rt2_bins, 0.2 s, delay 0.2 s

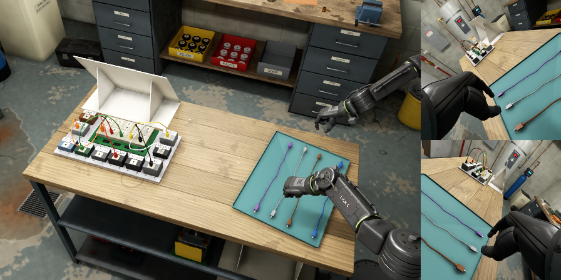R 599 -177 170, 0 10 -100, 100 0 0, 11, tips 12 23 104, 13 56 105, 6 37 62, -8 34 55, -18 33 50. L 602 170 168, 0 -10 -99, -100 2 0, 11, tips 13 -23 105, 13 -56 105, 5 -36 62, -8 -34 55, -18 -33 50. Base. Camera 565 953 1214, 28 -61 -74, -89 -46 5

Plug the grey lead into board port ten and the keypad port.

0 135 126 114 102 127 128 219 128 128 128 128 128 128 128 128 128 128 128 128 128 128 128 135 128 113 154 128 126 222 128 128 128 128 128 128 128 128 128 128 128 128 128 128 128 128 128 128
